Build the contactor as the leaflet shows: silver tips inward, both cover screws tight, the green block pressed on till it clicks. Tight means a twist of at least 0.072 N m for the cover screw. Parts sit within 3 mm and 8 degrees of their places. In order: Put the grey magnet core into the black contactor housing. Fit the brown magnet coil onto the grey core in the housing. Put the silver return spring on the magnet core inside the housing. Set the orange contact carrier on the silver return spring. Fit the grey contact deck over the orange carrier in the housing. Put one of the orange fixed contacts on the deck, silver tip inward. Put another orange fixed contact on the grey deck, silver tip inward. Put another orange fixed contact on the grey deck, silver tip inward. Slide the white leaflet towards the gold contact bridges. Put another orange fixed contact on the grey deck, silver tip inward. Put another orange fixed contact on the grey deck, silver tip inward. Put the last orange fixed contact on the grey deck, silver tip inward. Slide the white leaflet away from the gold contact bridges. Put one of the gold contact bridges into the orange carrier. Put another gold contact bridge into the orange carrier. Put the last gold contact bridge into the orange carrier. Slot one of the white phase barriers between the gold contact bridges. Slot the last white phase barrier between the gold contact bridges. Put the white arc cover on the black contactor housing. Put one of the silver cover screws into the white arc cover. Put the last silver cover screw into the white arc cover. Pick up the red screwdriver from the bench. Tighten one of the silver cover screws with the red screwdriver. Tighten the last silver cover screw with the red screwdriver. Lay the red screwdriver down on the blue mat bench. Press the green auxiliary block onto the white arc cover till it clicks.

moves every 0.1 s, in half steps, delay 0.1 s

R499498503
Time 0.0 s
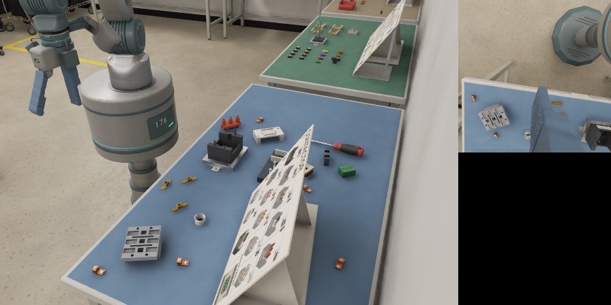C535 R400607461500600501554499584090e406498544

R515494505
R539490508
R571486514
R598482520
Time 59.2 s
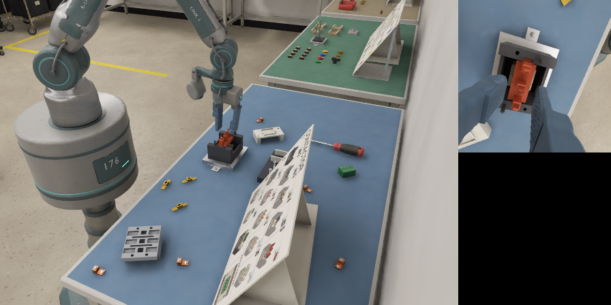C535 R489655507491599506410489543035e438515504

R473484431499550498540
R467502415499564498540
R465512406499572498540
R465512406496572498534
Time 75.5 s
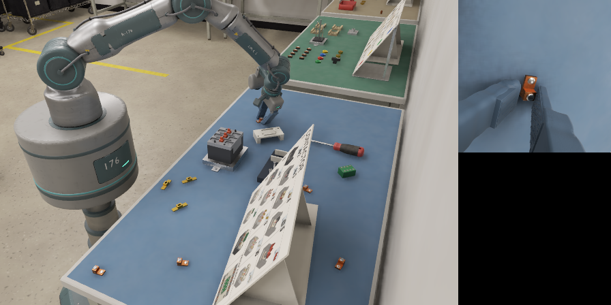C535 R528682569480592535456460580017e470561529

hold
R498496499501500498496
R498496499501500498496
hold
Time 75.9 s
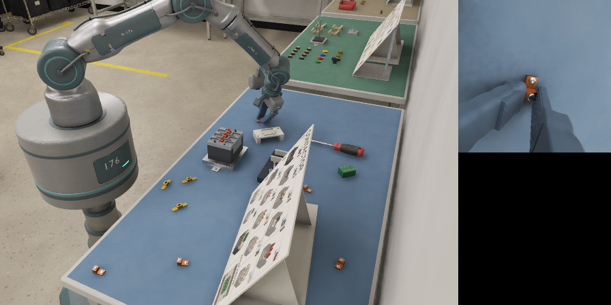C535 R528682569481591535455460580013e470561529

R496498498500500500500
hold
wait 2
R490480492500492500500
R483466481500480500500
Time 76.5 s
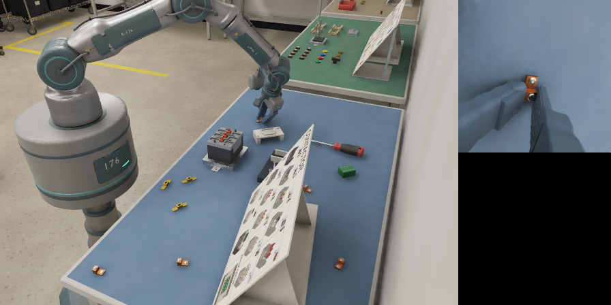C535 R528682569480591535455460580012e470561529

R469456461498460499500
R453458444498444499500
R445460434498432499500
R444460428499428501500
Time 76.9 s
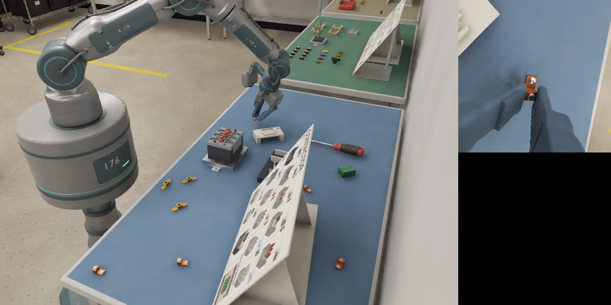C535 R521674561472592528433460563012e468555527

R445458428498428501500
R445458428498428501500
R445458427497426499500
R444460428496426499500
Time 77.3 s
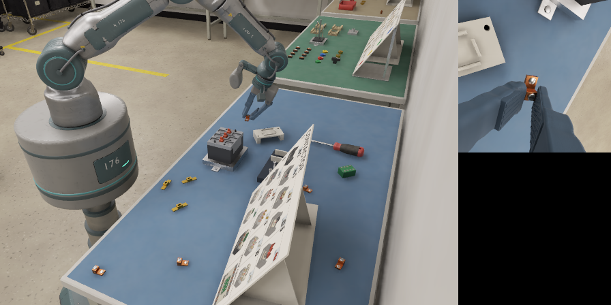C535 R512668548463592514412461528012e464546524

R446458429496428499500
R447458429498428500500
R448458429498428500500
R449458427498426500500
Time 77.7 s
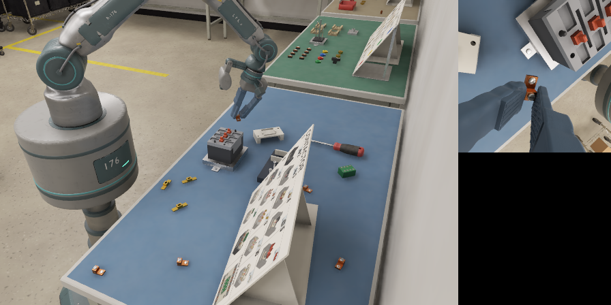C535 R500659532463592493411462476012e457535523

R449458429498426499500
R451458430498428499500
R452462431497428501500
R456470434497430500500
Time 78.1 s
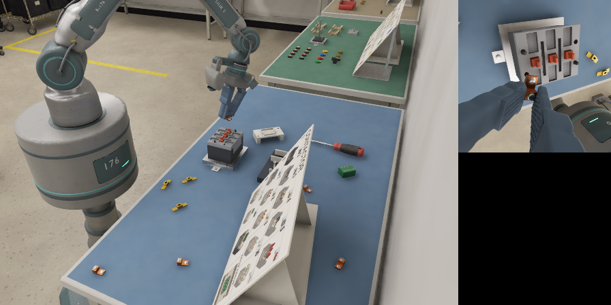C535 R490651518472593476433463436012e446523521

R461502446499442501500
R471536460500458500500
R484556477500478500500
R493552490
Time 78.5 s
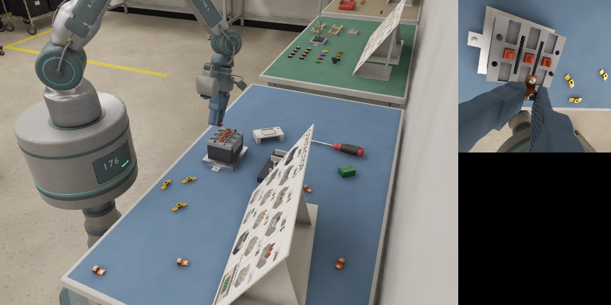C535 R483654508482593467461463416012e440517518

R496530500
hold
hold
R497496499
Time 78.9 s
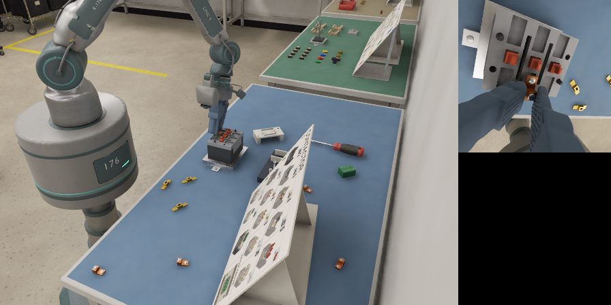C535 R483660507482593467462462416012e443520519

hold
R497500499
R497502499497500499500
R497506499
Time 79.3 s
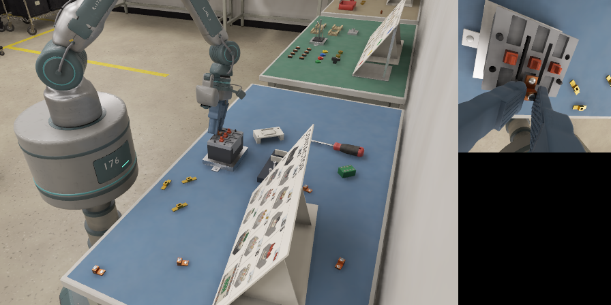C535 R483660507482593467461463416012e443520519

R498506501
R497506499
R496506500
R496506500
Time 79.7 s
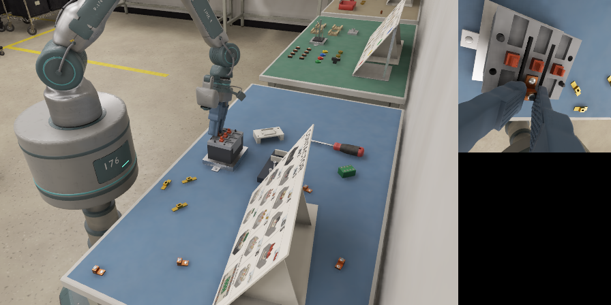C535 R483662507483592466461462416012e445521520

hold
R497498499
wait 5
R496496500499502498514
R496494500499502498504
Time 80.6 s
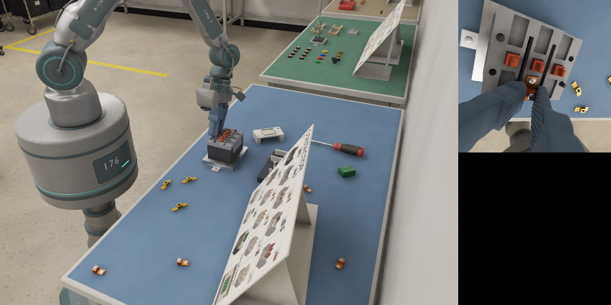C535 R483662507483592466461462416012e445522520

R497494499500500500500
hold
hold
hold
